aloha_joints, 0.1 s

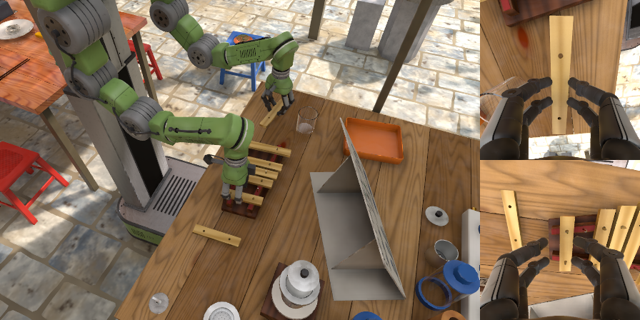R joints 7 -11 55 68 120 148 18, 487 -246 96, 0 0 -100, -9 100 0, 38, tips 18 -26 147, 18 28 147, -18 26 147, -18 -26 147. L joints -6 -1 36 80 116 153 108, 498 155 84, 1 0 -100, -97 23 -1, 23, tips 19 19 146, 18 -20 146, -18 -19 146, -18 20 146. Torso joints 737. Base. Camera 673 -723 895, -21 58 -79, 94 34 0
[-0.103, -0.014, 0.630, 1.396, 2.022, 2.667, 1.891, 0.18, 0.019, 0.019, 0.146, 0.018, -0.020, 0.146, -0.018, -0.019, 0.146, -0.018, 0.020, 0.146, 0.120, -0.189, 0.966, 1.192, 2.094, 2.582, 0.307, 0.30, 0.018, -0.026, 0.147, 0.018, 0.028, 0.147, -0.018, 0.026, 0.147, -0.018, -0.026, 0.147, 0.737, 0.000, 0.000, 0.000]

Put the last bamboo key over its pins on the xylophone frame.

[-0.220, -0.062, 0.733, 1.346, 1.975, 2.717, 1.676, 0.07, 0.019, 0.009, 0.143, 0.018, -0.005, 0.141, -0.018, -0.004, 0.141, -0.018, 0.006, 0.141, 0.240, -0.217, 1.089, 1.128, 2.026, 2.663, 0.154, 0.32, 0.018, -0.028, 0.147, 0.018, 0.029, 0.147, -0.018, 0.028, 0.147, -0.018, -0.028, 0.147, 0.737, 0.000, 0.000, 0.000]
